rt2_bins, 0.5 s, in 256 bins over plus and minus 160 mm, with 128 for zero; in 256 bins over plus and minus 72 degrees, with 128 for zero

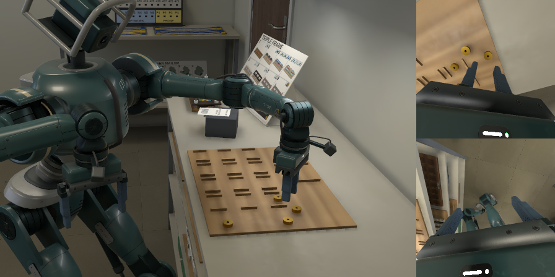R 320 -273 939, 0 0 -100, -44 -90 0, 110. L 598 120 894, -1 1 -100, 5 -100 -1, 36. Base. Camera 991 -958 1513, -47 79 -39, 86 51 3

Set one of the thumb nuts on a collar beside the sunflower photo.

0 128 128 128 128 128 128 0 132 124 98 128 128 128 171 128 128 128
